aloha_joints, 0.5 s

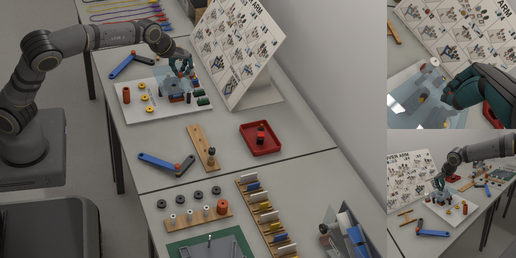R joints 30 23 53 91 -31 40 20, 560 125 88, 0 0 -100, 97 22 0, 4, tips 13 29 104, 17 43 105, 2 48 105. Torso joints 347. Camera 353 -1159 1134, 14 69 -71, 99 -16 4
[0.527, 0.393, 0.931, 1.592, -0.533, 0.693, 0.340, 0.04, 0.013, 0.029, 0.104, 0.017, 0.043, 0.105, 0.002, 0.048, 0.105, 0.347]

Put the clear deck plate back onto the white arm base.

[0.567, 0.406, 0.963, 1.610, -0.504, 0.670, 0.260, 0.00, 0.013, 0.048, 0.096, 0.017, 0.034, 0.101, 0.004, 0.037, 0.100, 0.347]
